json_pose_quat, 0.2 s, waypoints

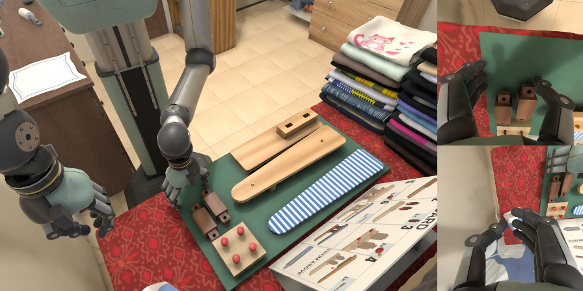R 584 -172 294, 0 1 -100, -16 99 1, 6, tips 0 -13 145, 23 11 146, 0 11 146, -23 11 146. L 442 26 41, 0 0 -100, -16 99 0, 83, tips 0 51 145, 23 -50 147, 0 -50 147, -23 -50 147. Camera 868 -22 730, -61 22 -76, 41 91 -6
{"right": {"position": [0.584, -0.172, 0.294], "rotation": [0.001, 0.079, -0.997, -0.003], "gripper": 0.006, "thumb": [0.000, -0.013, 0.145], "index": [0.023, 0.011, 0.146], "middle": [0.000, 0.011, 0.146], "ring": [-0.023, 0.011, 0.146]}, "left": {"position": [0.442, 0.026, 0.041], "rotation": [0.000, -0.078, 0.997, 0.000], "gripper": 0.083, "thumb": [0.000, 0.051, 0.145], "index": [0.023, -0.050, 0.147], "middle": [0.000, -0.050, 0.147], "ring": [-0.023, -0.050, 0.147]}}

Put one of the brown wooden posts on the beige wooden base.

{"right": {"position": [0.585, -0.172, 0.294], "rotation": [0.001, 0.078, -0.997, -0.002]}, "left": {"position": [0.440, 0.036, 0.040], "gripper": 0.105, "thumb": [0.000, 0.064, 0.145], "index": [0.023, -0.062, 0.146], "middle": [0.000, -0.062, 0.146], "ring": [-0.023, -0.062, 0.146]}}
